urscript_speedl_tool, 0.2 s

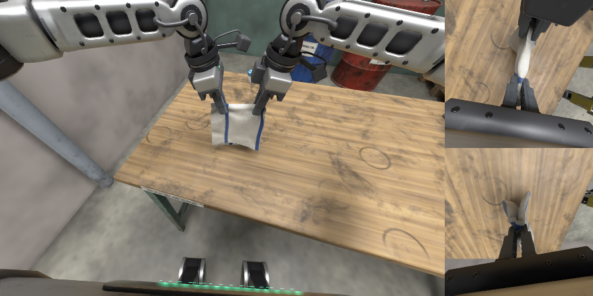R 92 282 359, -20 98 6, -6 5 -100, 9. L 2 281 361, 30 95 3, -6 5 -100, 8. Base. Head 3 52. Camera 462, 0 78 62, 100 0 0

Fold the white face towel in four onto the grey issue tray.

speedl(in_tool([-0.002, -0.064, -0.050, 0.07, -0.03, -0.20]), a=5) # right
rq_move(243) # right
speedl(in_tool([0.029, -0.047, -0.046, 0.16, -0.05, -0.14]), a=5) # left
rq_move(246) # left
set_base([0.000, 0.000, 0.00])
set_head([0.00, 0.00])
